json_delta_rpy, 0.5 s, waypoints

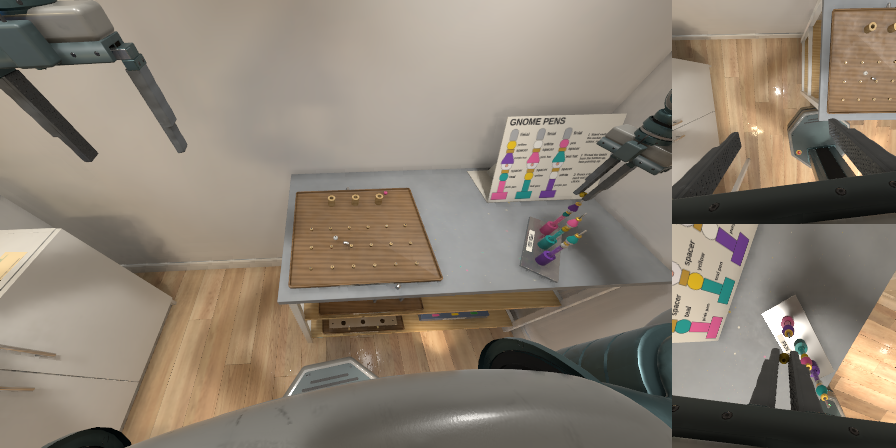R 449 -780 1018, 0 1 -100, -99 -14 0, 14. L 504 249 1249, 0 0 -100, 0 -100 0, 128. Base. Camera 129 -16 1457, 61 -11 -79, -18 -98 0

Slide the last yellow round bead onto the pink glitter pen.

{"right": {"position": {"x": -0.5, "y": -28.8, "z": -5.4}, "rotation": {"roll": -0.9, "pitch": 0.0, "yaw": 0.0}, "grip": 0.09}, "left": {"position": {"x": 0.1, "y": 0.1, "z": -0.1}, "rotation": {"roll": -0.1, "pitch": 0.0, "yaw": 0.0}}, "base": {"forward": 0.0, "left": -0.2, "turn_left": 0.0}}
